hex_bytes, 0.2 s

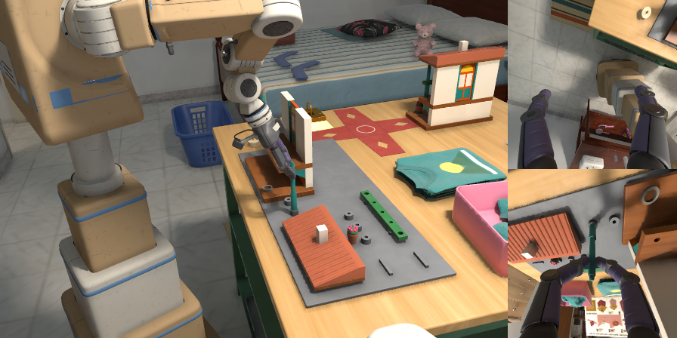R 51 546 996, 43 90 -2, 4 0 100, 5, tips 0 -11 146, 0 10 146. L -321 348 1512, 0 100 0, 56 0 -83, 126, tips 0 75 146, 0 -74 147. Base. Camera 1457, -3 47 88, 100 7 0

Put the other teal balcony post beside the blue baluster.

7BE7FF789800800800FFF800800800800800800800800800800800800000800800800800800800800800800
